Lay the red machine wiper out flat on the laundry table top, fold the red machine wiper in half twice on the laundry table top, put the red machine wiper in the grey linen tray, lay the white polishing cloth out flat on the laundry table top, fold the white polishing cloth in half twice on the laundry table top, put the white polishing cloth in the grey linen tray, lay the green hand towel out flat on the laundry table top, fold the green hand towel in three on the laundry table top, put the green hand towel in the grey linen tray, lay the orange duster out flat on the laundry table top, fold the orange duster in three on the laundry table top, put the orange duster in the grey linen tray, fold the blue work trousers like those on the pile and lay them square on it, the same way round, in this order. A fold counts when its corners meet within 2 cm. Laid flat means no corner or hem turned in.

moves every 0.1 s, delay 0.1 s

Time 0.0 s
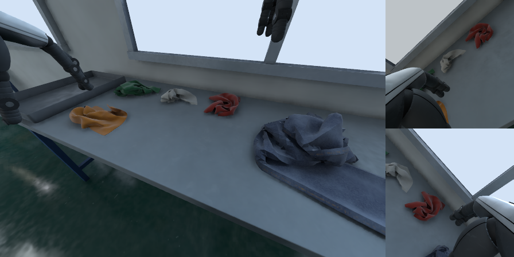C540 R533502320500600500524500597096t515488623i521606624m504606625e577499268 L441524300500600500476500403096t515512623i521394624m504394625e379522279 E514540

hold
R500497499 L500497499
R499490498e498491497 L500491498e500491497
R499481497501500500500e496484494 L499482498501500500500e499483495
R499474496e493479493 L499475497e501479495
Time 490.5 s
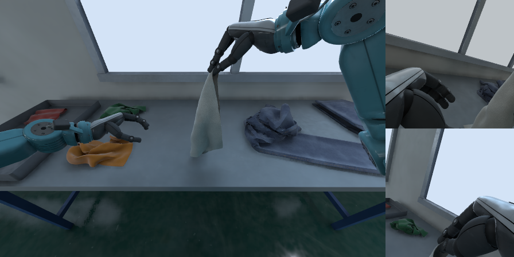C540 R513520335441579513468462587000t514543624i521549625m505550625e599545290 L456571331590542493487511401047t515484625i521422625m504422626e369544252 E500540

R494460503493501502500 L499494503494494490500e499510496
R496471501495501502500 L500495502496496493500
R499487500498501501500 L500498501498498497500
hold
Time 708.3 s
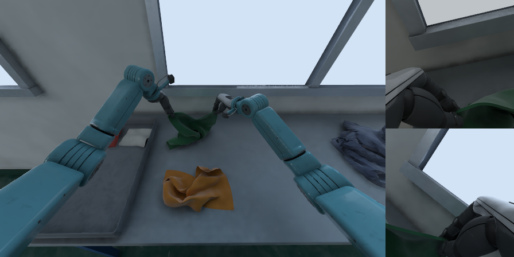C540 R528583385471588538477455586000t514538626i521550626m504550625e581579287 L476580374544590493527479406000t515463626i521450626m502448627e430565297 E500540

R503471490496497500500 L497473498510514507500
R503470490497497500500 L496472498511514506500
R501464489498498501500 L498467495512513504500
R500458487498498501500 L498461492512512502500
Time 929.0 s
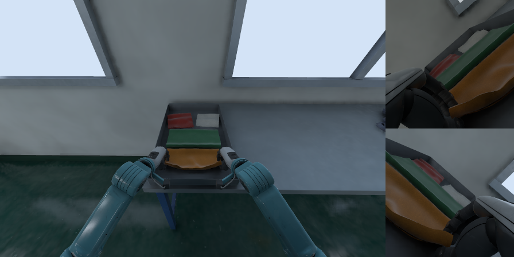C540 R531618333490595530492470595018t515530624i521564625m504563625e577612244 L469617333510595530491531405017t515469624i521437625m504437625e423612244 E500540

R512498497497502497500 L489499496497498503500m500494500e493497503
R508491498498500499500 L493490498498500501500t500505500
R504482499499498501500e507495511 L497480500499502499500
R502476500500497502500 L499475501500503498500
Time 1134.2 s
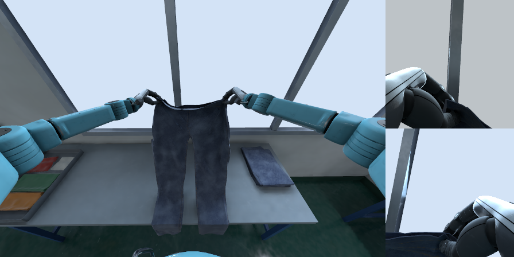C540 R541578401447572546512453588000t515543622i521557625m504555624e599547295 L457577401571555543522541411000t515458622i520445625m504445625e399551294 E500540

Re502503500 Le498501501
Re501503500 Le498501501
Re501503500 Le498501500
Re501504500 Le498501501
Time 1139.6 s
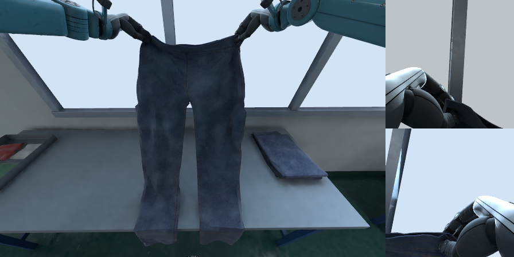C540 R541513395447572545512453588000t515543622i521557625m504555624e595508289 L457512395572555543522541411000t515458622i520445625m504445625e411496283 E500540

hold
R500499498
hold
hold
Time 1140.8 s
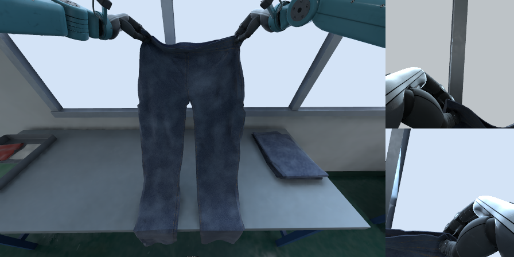C540 R541513395447572546512453588000t515543622i521557625m504555624e595508289 L457512395572555543522541411000t515458622i520445625m504445625e411496284 E500540

hold
hold
hold
hold
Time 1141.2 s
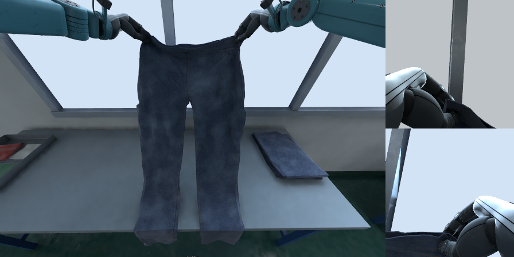C540 R541513396447572546512453588000t515543622i521557625m504555624e595508289 L457512395572555543522541411000t515458622i520445625m504445625e411496284 E500540

hold
hold
hold
hold
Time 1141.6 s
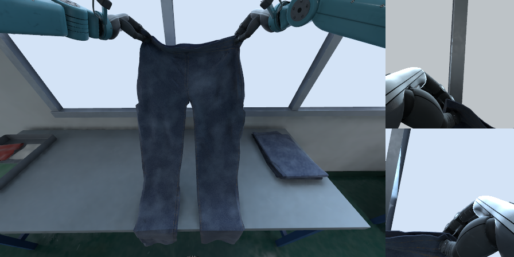C540 R541513396447572546512453588000t515543622i521557625m504555624e595508289 L457512395572555543522541411000t515458622i520445625m504445625e411496284 E500540

hold
hold
hold
hold
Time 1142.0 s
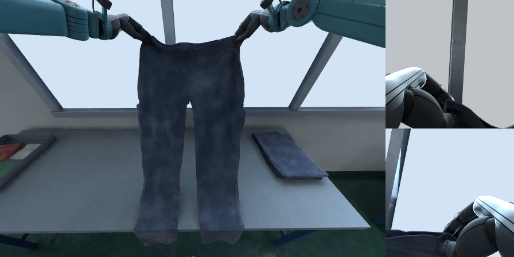C540 R541513395447572546512453588000t515543622i521557625m504555624e595508289 L457512395572555543522541411000t515458622i520445625m504445625e411496284 E500540

hold
hold
hold
hold
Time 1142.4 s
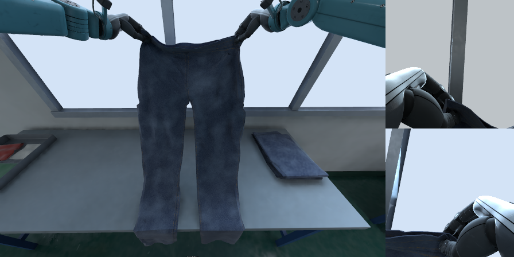C540 R541513395447572546512453588000t515543622i521557625m504555624e595508289 L457512395572555543522541411000t515458622i520445625m504445625e411496284 E500540

hold
hold
hold
hold
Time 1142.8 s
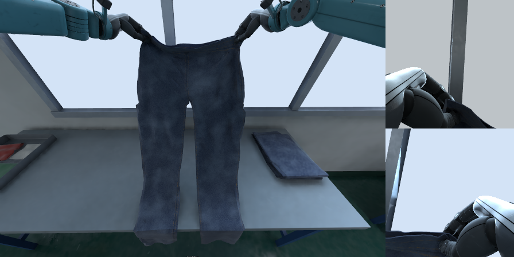C540 R541513396447572546512453588000t515543622i521557625m504555624e595508289 L457512395572555543522541411000t515458622i520445625m504445625e411496284 E500540

hold
hold
hold
hold
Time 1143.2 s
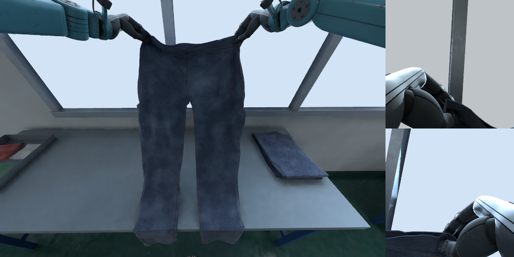C540 R541513396447572546512453588000t515543622i521557625m504555624e595508289 L457512395572555543522541411000t515458622i520445625m504445625e411496284 E500540

hold
hold
hold
hold
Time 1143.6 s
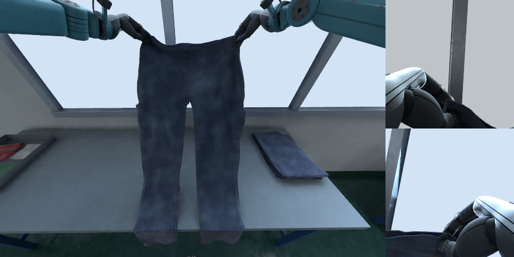C540 R541513396447572546512453588000t515543622i521557625m504555624e595508289 L457512395572555543522541411000t515458622i520445625m504445625e411496284 E500540

R500505509503502499500 L500505508503498503500
R500510517507503497500 L500511516506495505500
R500514521508504497500 L501514521508494506500
R500514522509504497500 L501513522509494506500
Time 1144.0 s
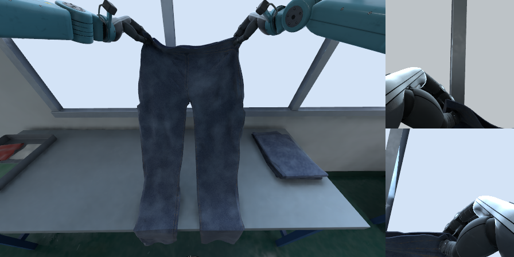C540 R541515399450571550513449585000t515543622i521557625m504555624e593509291 L457514399568556547523545414000t515458622i520445625m504445625e412498286 E500540

R499513520509504497500 L501513520509494506500
R499512519509504497500 L500513519508494506500
R499512520509504497500 L500513520508494506500
R500512522509505497500 L501512521509494507500
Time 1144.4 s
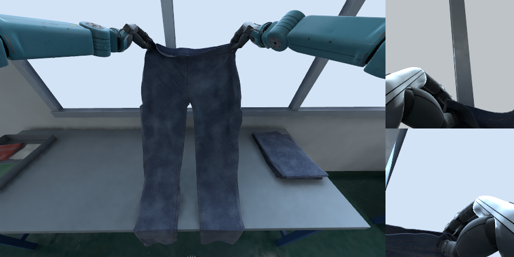C540 R541521409456565562515437576000t515543622i521557625m504555624e587515296 L457521409557555561526558423000t515458622i520445625m504445625e414510294 E500540

R500513523509505497500 L502513521509494507500
R500513522509504497500 L502513520508494506500
R500512521509504497500 L501512520508494506500
R501511519509505497500 L500511518508495506500
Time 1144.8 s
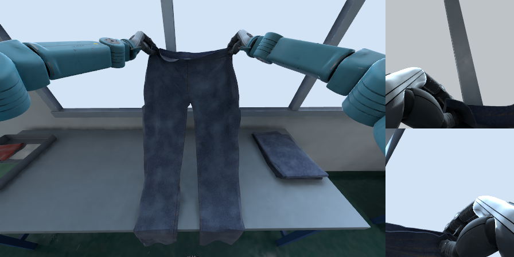C540 R541526418462559571517429568000t515543622i521557625m504555624e582523300 L457526417548553570526568431000t515458622i520445625m504446625e418519299 E500540

R501508511 L499508512505496503500
R501503504 L499503504502498501500
hold
hold
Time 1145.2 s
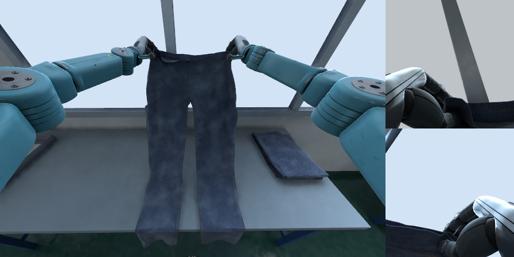C540 R541530423467555577517424562000t515543622i521557625m504555624e576531303 L457529423541550576525574438000t515458622i520445625m504446624e423527302 E500540

hold
hold
hold
hold
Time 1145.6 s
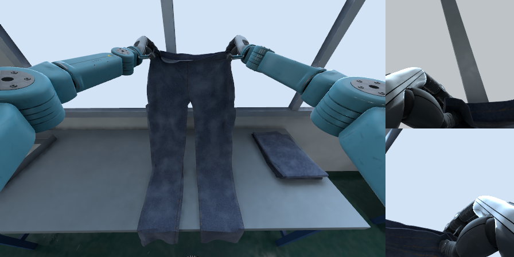C540 R541530423467555577518423562000t515543622i521557625m504555624e576531303 L457529423541550576525574438000t515458622i520445625m504446624e423527302 E500540

hold
hold
hold
hold
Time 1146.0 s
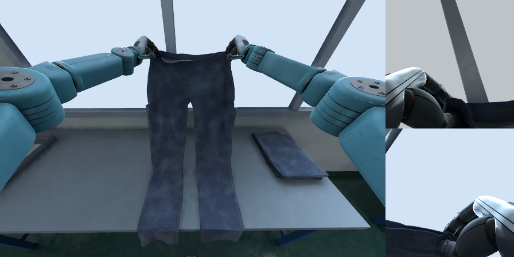C540 R541529423467555577517423562000t515543622i521557625m504555624e576531303 L457529423541550576525574438000t515458622i520445625m504446624e423527302 E500540

hold
hold
hold
hold
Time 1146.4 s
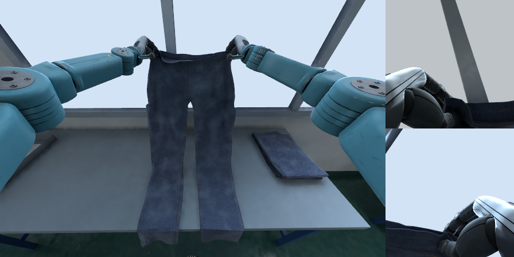C540 R541529423467555577517423562000t515543622i521557625m504555624e576531303 L457529423541550576525574438000t515458622i520445625m504446624e423527302 E500540

hold
hold
hold
hold
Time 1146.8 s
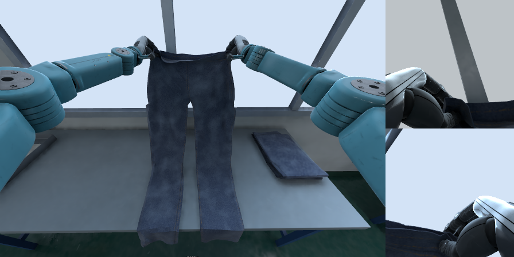C540 R541529423467555577517423562000t515543622i521557625m504555624e576531303 L457529423541550576525574438000t515458622i520445625m504446624e423527302 E500540

hold
hold
hold
hold
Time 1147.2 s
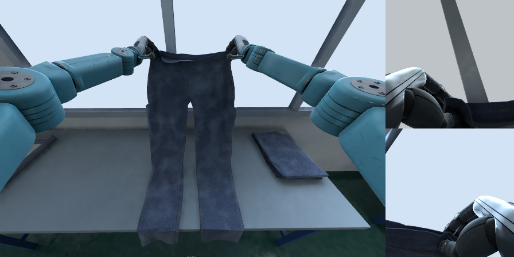C540 R541529423467555577517423562000t515543622i521557625m504555624e576531303 L457529423541550576525574438000t515458622i520445625m504446624e423527302 E500540

hold
hold
hold
hold
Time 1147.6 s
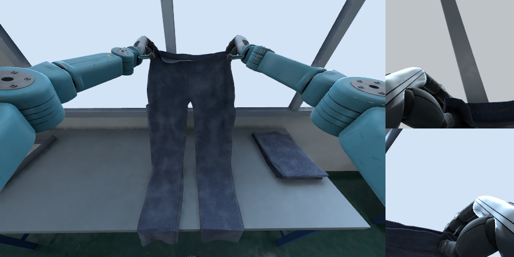C540 R541529423467555577517423562000t515543622i521557625m504555624e576531303 L457529423541550576525574438000t515458622i520445625m504446624e423527302 E500540

hold
hold
hold
hold
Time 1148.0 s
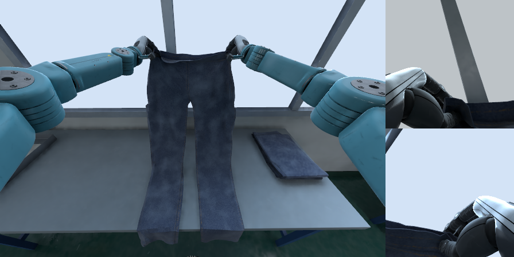C540 R541529423467555577517423562000t515543622i521557625m504555624e576531303 L457529423541550576525574438000t515458622i520445625m504446624e423527302 E500540

hold
hold
hold
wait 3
R500496499 L500496500
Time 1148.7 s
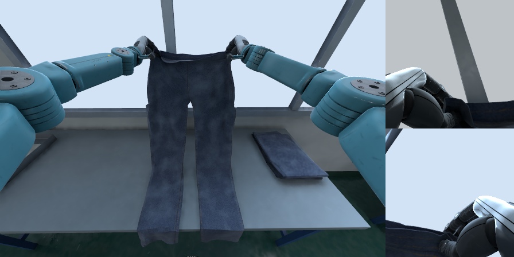C540 R541529423467555577517423562000t515543622i521557625m504555624e576531303 L457529423541550576525574438000t515458622i520445625m504446624e423527302 E500540

R500492499 L500492500
R500489499 L500490499
R500490499 L499490499
R501490499 L499491499
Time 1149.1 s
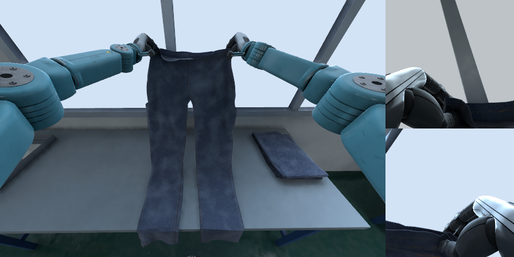C540 R541526423467555577517423562000t515543622i521557625m504555624e575529303 L457526423541550576525574438000t515458622i520445625m504446624e424525302 E500540

R501490499 L500490500
R501490499 L500490499
R500490499 L500490499
R500491499 L499490499
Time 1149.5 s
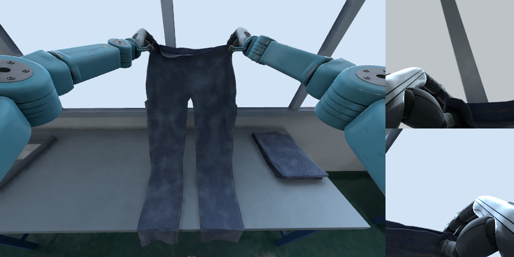C540 R541523423467555577518423562000t515543622i521557625m504555624e575526303 L457523423541550576525574438000t515458622i520445625m504446624e425523302 E500540

R500491499 L500490500501500500500
R500493500 L500494500
R500497500
hold
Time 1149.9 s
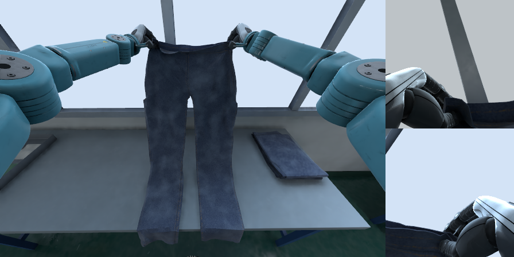C540 R541520423467555577517423562000t515543622i521557625m504555624e573524303 L457520423541549577525575438000t515458622i520445625m504446624e426521302 E500540

hold
L500499499
hold
hold
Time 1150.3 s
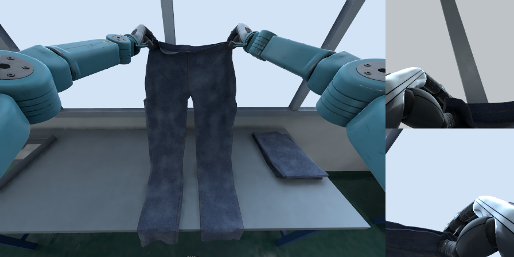C540 R541520423467555577517423562000t515543622i521557625m504555624e573524302 L457520423541549577525575438000t515458622i520445625m504446624e426521302 E500540

hold
hold
hold
hold
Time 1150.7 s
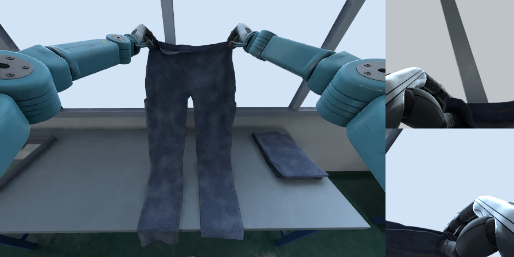C540 R541520423467555577517423562000t515543622i521557625m504555624e573524302 L457520423541549577525575438000t515458622i520445625m504446624e426521302 E500540

hold
hold
hold
hold
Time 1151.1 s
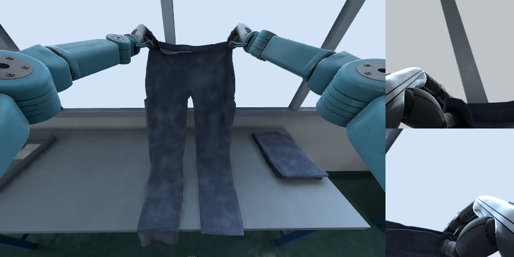C540 R541520423467555577517423562000t515543622i521557625m504555624e573524302 L457520423541549577525575438000t515458622i520445625m504446624e426521302 E500540

hold
hold
hold
hold
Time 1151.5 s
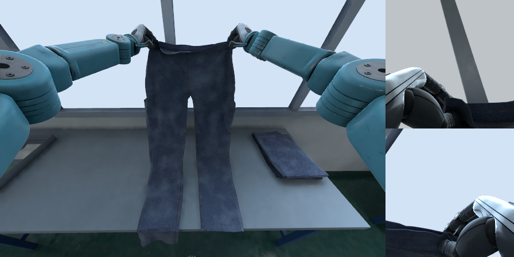C540 R541520423467555577517423562000t515543622i521557625m504555624e573524302 L457520423541549577525575438000t515458622i520445625m504446624e426521302 E500540

hold
hold
hold
hold
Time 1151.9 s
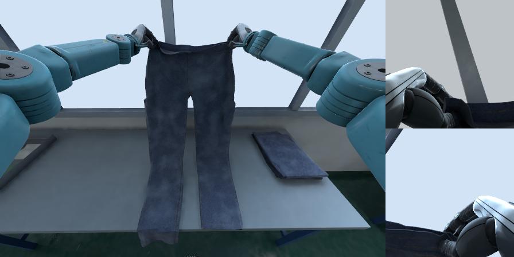C540 R541520423467555577517423562000t515543622i521557625m504555624e573524302 L457520423541549577525575438000t515458622i520445625m504446624e426521302 E500540

hold
hold
hold
hold
R500502499 L500496500
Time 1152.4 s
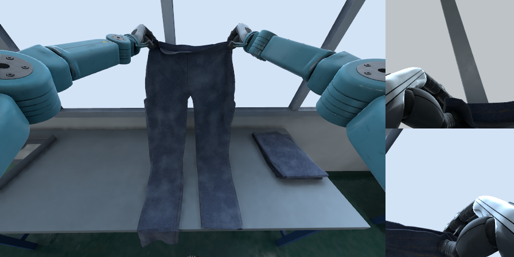C540 R541520423467555577517423562000t515543622i521557625m504555624e573524302 L457520423541549577525575438000t515458622i520445625m504446624e426521302 E500540

R500505499e503501500 L500493500
R501506499 L501491500
R501505499 L501490500
R500507498 L500491500
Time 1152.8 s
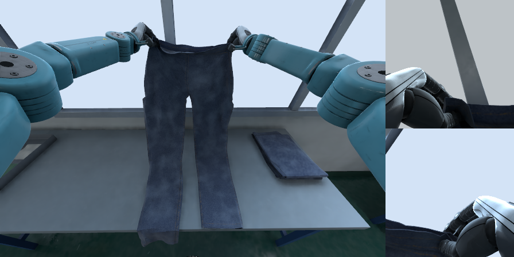C540 R541522423467555577518423562000t515543622i521557625m504555624e574525303 L458518423541549576525574438000t515458622i520445625m504446624e428520302 E500540

R500506498 L499491501
R500503499 L500495500
hold
hold
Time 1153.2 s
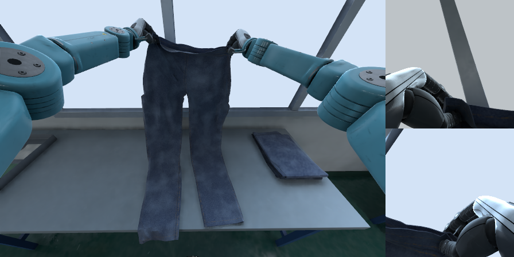C540 R541525422467555577518423562000t515543622i521557625m504555624e576527303 L458515423541549576525575438000t515458622i520445625m504446624e430519302 E500540

hold
hold
hold
hold
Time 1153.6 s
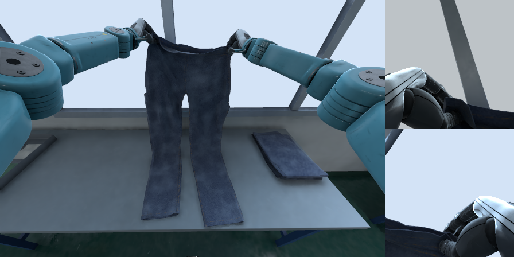C540 R541525422467555577518423562000t515543622i521557625m504555624e576527303 L458515423541549577525575438000t515458622i520445625m504446624e430519302 E500540

hold
hold
hold
hold
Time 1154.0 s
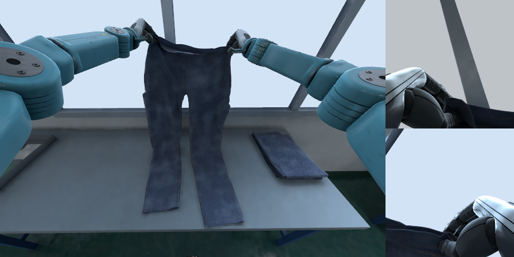C540 R541525422467555577517423562000t515543622i521557625m504555624e576527303 L458515423541549577525575438000t515458622i520445625m504446624e430519302 E500540

hold
hold
hold
hold
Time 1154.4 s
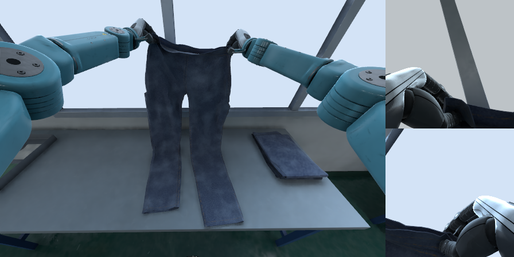C540 R541525422467555577517423562000t515543622i521557625m504555624e576527303 L458515423541549577525575438000t515458622i520445625m504446624e430519302 E500540

hold
hold
hold
hold
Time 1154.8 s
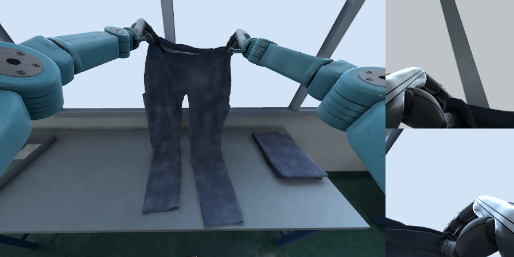C540 R541525422467555577517423562000t515543622i521557625m504555624e576527303 L458515423541549577525575438000t515458622i520445625m504446624e430519302 E500540

hold
hold
hold
hold
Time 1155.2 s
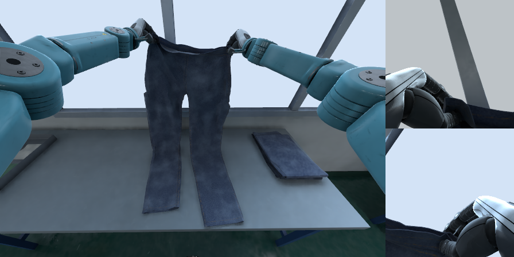C540 R541525422467555577518423562000t515543622i521557625m504555624e576527303 L458515423541549577525575438000t515458622i520445625m504446624e430519302 E500540

hold
hold
hold
hold
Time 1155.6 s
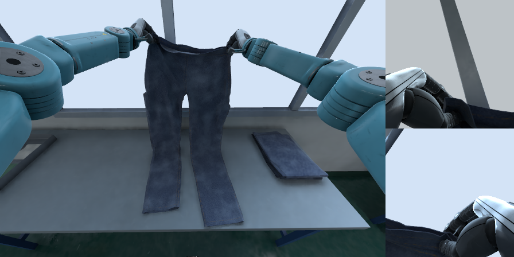C540 R541525422467555577518423562000t515543622i521557625m504555624e576527303 L458515423541549577525575438000t515458622i520445625m504446624e430519302 E500540

hold
hold
hold
hold
hold
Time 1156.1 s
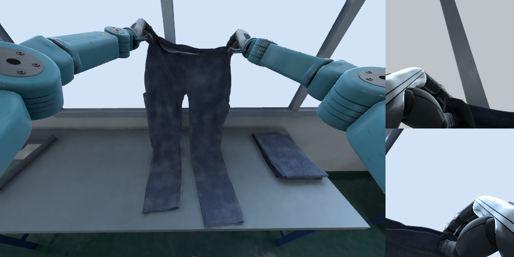C540 R541525422467555577518423562000t515543622i521557625m504555624e576527303 L458515423541549577525575438000t515458622i520445625m504446624e430519302 E500540

hold
hold
hold
hold
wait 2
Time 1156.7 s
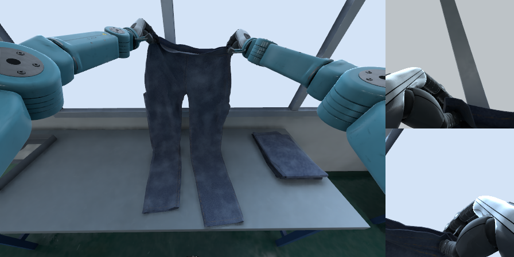C540 R541525422467555577518423562000t515543622i521557625m504555624e576527303 L458515423541549577525575438000t515458622i520445625m504446624e430519302 E500540

hold
hold
hold
hold
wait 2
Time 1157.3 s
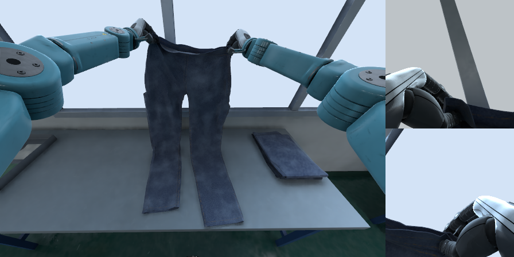C540 R541525422467555577518423562000t515543622i521557625m504555624e576527303 L458515423541549577525575438000t515458622i520445625m504446624e430519302 E500540

hold
hold
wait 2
R500500499
R500502500e501504500 L500501500e502501500
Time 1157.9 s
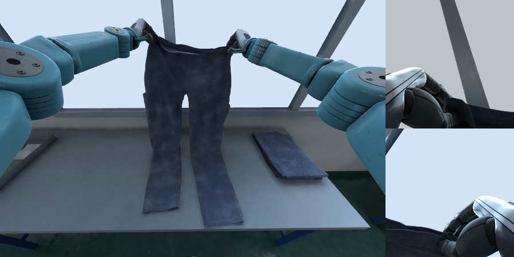C540 R541525422467555577517423562000t515543622i521557625m504555624e576527303 L458515423541549577525575438000t515458622i520445625m504446624e430519302 E500540

R501507500e501512502 L501505500e500504500
R501512501e503520503 L501510500e496510501
R501516501e504525503 L500516500e492515501
R499521500e505530504 L499521500499500500500e490520502
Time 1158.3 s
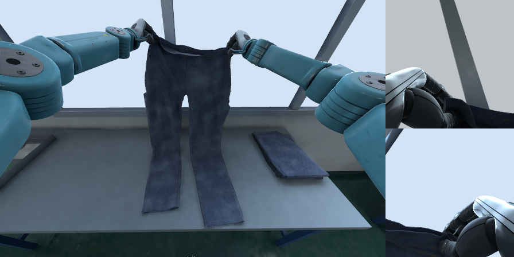C540 R541525422467555577518423562000t515543622i521557625m504555624e577529303 L458516423541549577525575438000t515458622i520445625m504446624e430519301 E500540

R499525500e506534504 L499524500e488524503
R501524500e505533504 L499524500e488526503
R501520500e504528503 L500520500e491523502
R500516500e504524503 L500517500e492519502
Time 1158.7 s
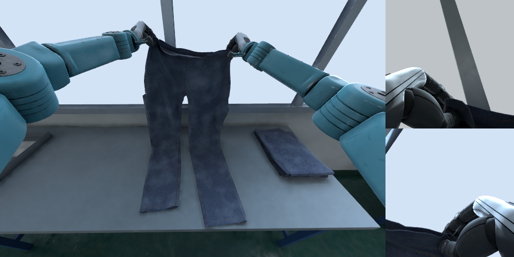C540 R541528420467555577518424562000t515543622i521557625m504555624e579536302 L458518421541550576525574437000t515458622i520445625m504446624e424522301 E500540

R500518499e504526504 L501518499e492521503
R500519500e504526504 L500518500e491522503
R500519500e504526504 L500519500e491522503
R500519500e504526504 L500518500e491522503
